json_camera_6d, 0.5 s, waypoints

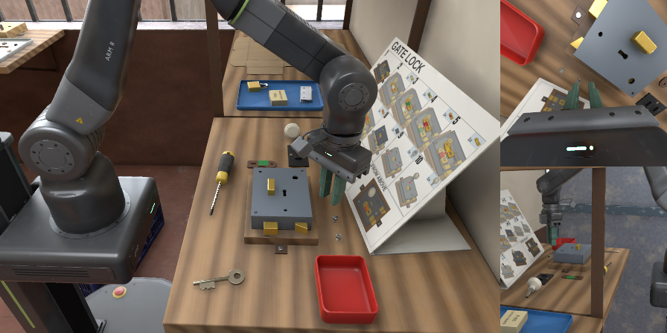R 156 54 703, 1 80 60, -62 -46 63, 18. Camera 537, -1 -80 -60
{"arm": {"position": [0.156, 0.054, 0.703], "rotation": [-0.781, 0.385, -0.492, -0.625, -0.464, 0.628], "gripper": 0.018}}

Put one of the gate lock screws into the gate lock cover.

{"arm": {"position": [0.171, 0.086, 0.721], "rotation": [-0.547, 0.507, -0.667, -0.837, -0.320, 0.443], "gripper": 0.018}}
